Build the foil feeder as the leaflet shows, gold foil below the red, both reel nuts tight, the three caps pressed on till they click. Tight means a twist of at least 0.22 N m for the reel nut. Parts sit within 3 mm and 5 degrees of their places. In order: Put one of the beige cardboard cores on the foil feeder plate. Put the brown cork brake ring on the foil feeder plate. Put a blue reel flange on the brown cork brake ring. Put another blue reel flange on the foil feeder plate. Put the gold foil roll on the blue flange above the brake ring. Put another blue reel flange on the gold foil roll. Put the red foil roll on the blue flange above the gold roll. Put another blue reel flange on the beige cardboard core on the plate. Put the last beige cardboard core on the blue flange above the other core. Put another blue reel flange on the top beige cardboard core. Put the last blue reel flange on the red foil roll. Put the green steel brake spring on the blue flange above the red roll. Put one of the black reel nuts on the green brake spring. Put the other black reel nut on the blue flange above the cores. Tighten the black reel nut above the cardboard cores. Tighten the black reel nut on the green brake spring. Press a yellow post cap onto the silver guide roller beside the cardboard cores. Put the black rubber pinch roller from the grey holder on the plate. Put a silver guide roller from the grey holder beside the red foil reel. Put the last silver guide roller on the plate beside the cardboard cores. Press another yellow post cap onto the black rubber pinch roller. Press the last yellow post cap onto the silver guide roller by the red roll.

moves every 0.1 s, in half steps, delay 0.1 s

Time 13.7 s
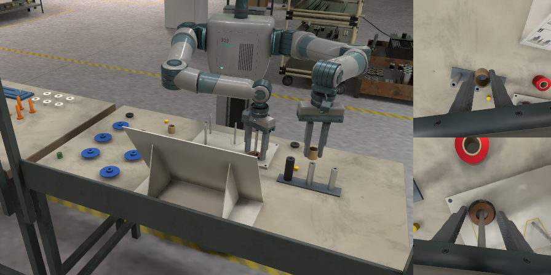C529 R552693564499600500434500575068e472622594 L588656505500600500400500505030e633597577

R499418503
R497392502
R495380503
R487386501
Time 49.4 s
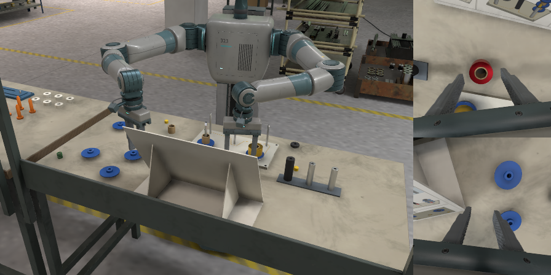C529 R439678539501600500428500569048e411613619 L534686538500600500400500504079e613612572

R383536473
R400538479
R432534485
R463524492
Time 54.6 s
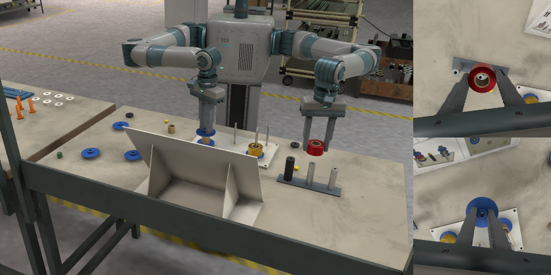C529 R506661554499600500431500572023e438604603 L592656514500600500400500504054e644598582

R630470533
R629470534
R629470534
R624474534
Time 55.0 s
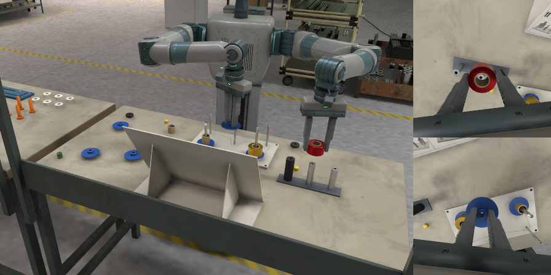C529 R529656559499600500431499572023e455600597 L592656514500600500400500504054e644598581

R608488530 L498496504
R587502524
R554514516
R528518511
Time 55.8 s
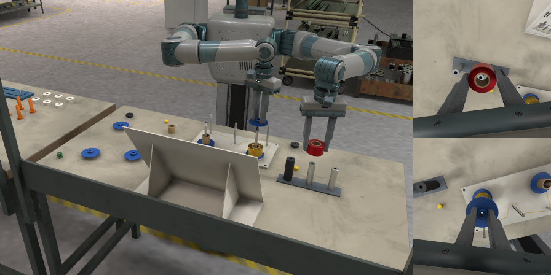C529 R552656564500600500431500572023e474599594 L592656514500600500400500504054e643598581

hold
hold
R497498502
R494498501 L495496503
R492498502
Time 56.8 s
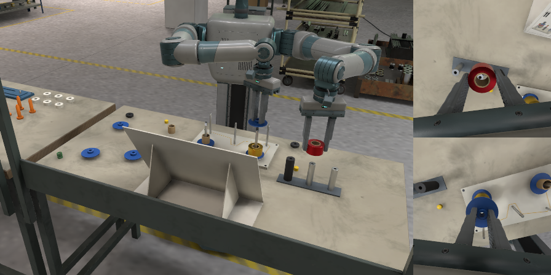C529 R552656564500600500431500572023e473600594 L592656514500600500400500504054e643598581

R499504503
R499514503
R499522503
R499528503499500498500
R498532501
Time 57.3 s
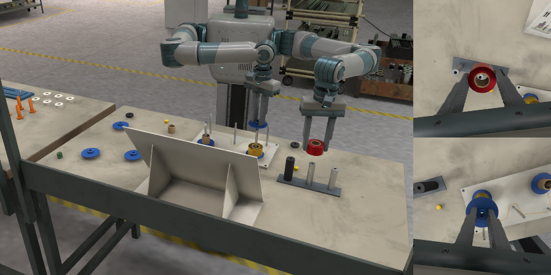C529 R552659564500600500431500572023e473601594 L592656514500600500400500504054e643598581

R497532502
R498534504
R499534503
R499536503
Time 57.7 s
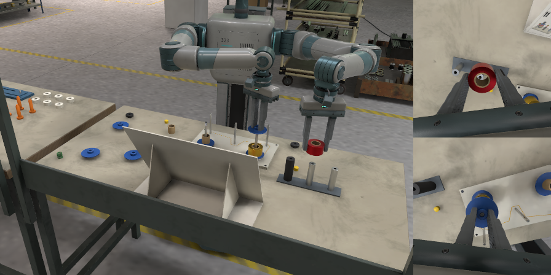C529 R552664564500600500431500572023e472605594 L592656514500600500400500504054e643598581

R499538503
R498542504
R498548504
R498552504
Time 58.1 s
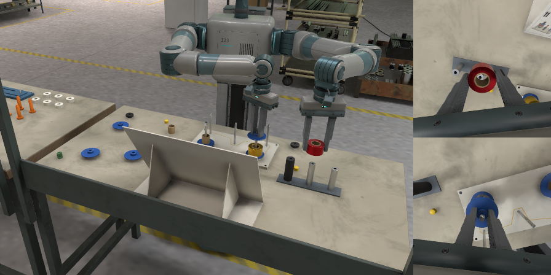C529 R552671564500600500431500572023e472609594 L592656514500600500400500504054e643598581

R499548503
R498540501
R498524501
R498514504
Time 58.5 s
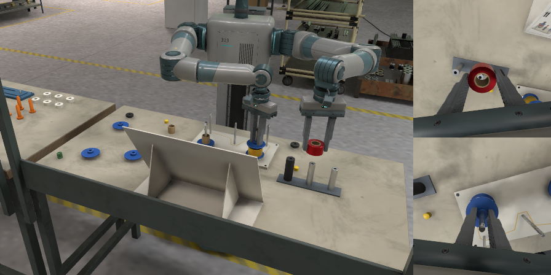C529 R552680564500600500431500572023e472614594 L592656514500600500400500504054e643598581

R498506504
R499502503500502500517
R499500503500506500500
R498496501500512500500
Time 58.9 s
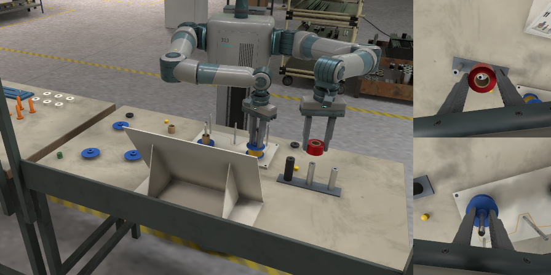C529 R552682564500600500431500572040e472615594 L592656514500600500400500504054e643598581

R498486501
R499472503
R499442503
R498412504
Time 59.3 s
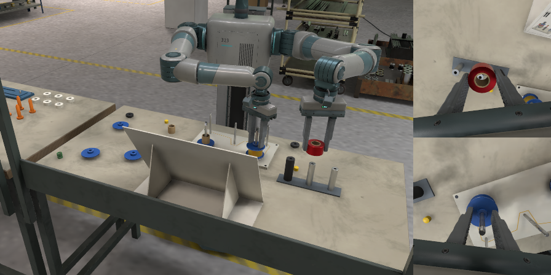C529 R552680564500600500435500576040e472614594 L592656514500600500400500504054e643598581

R492390502
R482386504
R454412502
R425446504
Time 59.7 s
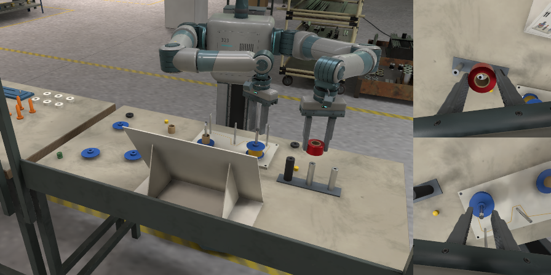C529 R551664564500600500435501576040e471604594 L592656514500600500400500504054e643598581

R393482502502498499500
R373504503
R364518504500496500500
R362522505
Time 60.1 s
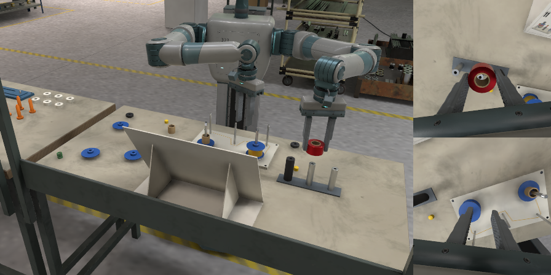C529 R535658564501600500434501575040e457602597 L592656514500600500400500504054e643598581

R362522505
R361522503501498502500
R361522503
R361522503501496502500e398512555
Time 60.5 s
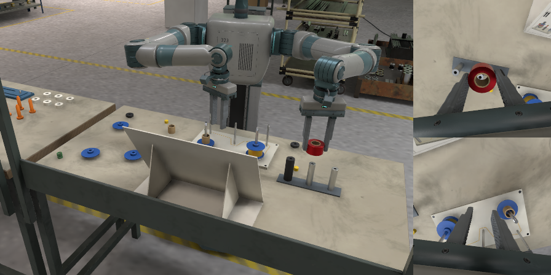C529 R512662564501600499433501574040e436605603 L592656514500600500400500504054e644598581

R361522503 Le491494496
R361520503
R361518503500498500500
R362524505500496500508
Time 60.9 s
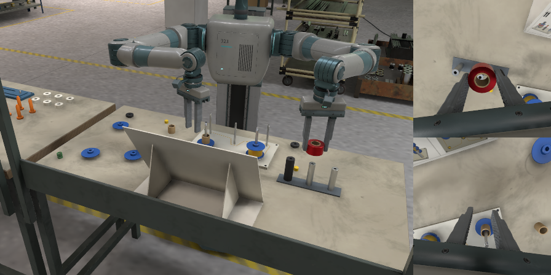C529 R488666564500600500432501573040e419607614 L592655514500600500400500504054e643598582

R361524503
R363522502
R363520502501498502500
R363522502
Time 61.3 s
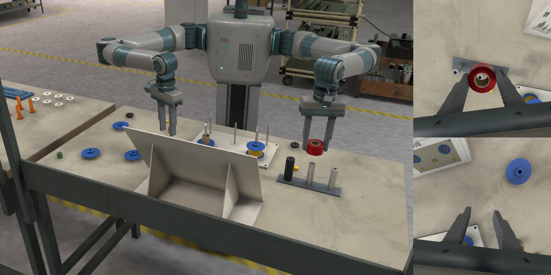C529 R465671565501600500430501572048e404610626 L592656514500600500400500504054e643597582

R361522503501496502500
R361522503
R361520503
R363522502498498501500
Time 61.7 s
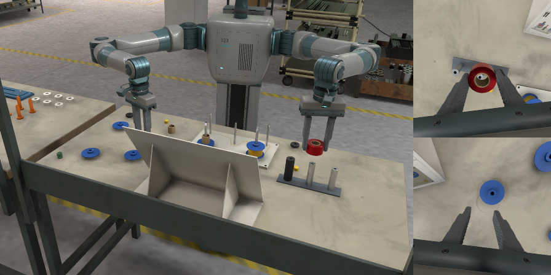C529 R441675565501600500429500570048e395612637 L592656514500600500400500504054e643597582

R363522502498498501500
R363522502498496501500
R364520504
R367522504
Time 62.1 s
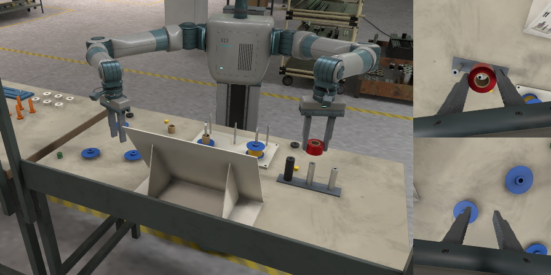C529 R417679565501600500428501569048e389614646 L592656514500600500400500504054e643597582

R380526503499498503500
R398530502
R431528502499498503500
R461522501
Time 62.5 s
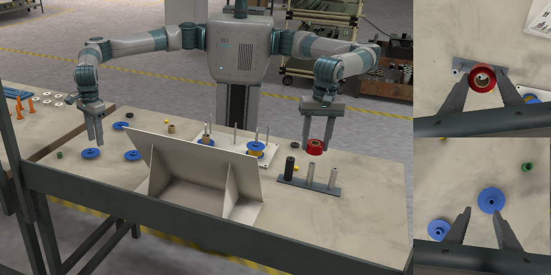C529 R396683565501600500427501568048e386616650 L592656514501600500400501504054e643597582

R485512502
hold
hold
R501498502
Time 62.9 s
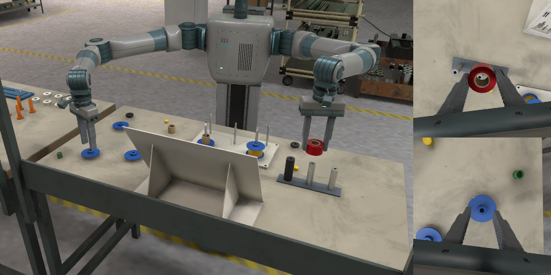C529 R391687565500600500426500568048e386618651 L592656514501600500400501504054e643597582

hold
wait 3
R505496501
hold
R505496501
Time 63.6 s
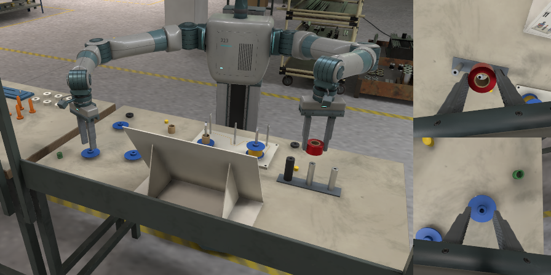C529 R391687565500600500426500568048e386618651 L592656514501600500400501504054e643597582

hold
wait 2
R501504502
R501514502
R502528503
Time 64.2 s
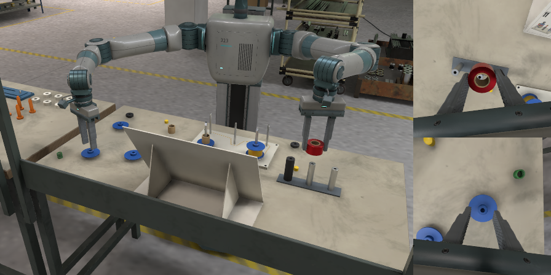C529 R391687565500600500426500568048e386618651 L592656514501600500400501504054e643597582

R502538503e505512490
R499534503
R499522503500502500468
R501508502500506500500
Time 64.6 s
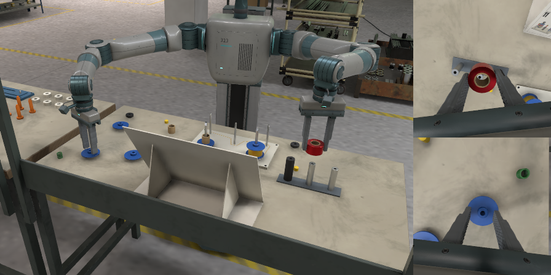C529 R391693565500600500426500568048e386619650 L592656514501600500400501504054e643597582

R502502503500512500500
R502500503
hold
hold
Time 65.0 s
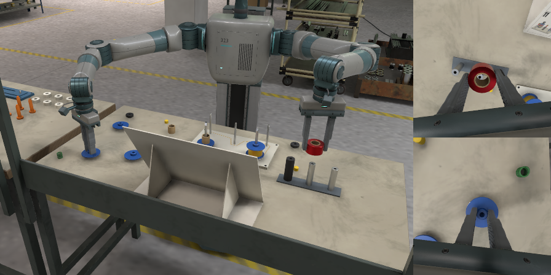C529 R391694565500600500430500571023e387620650 L592656514501600500400501504054e643597582

R501498502500500500490
R502492503
R507482503
R525462506
R548448510
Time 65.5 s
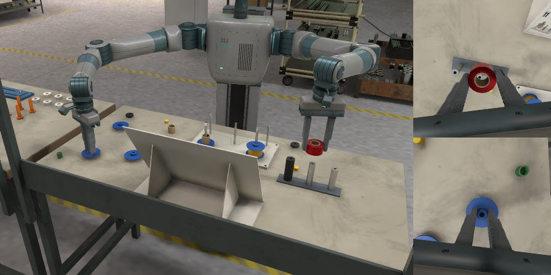C529 R391693565500600500430500572023e386619651 L592656514501600500400501504054e643597582

R580446516
R604450521
R621456522
R630460524
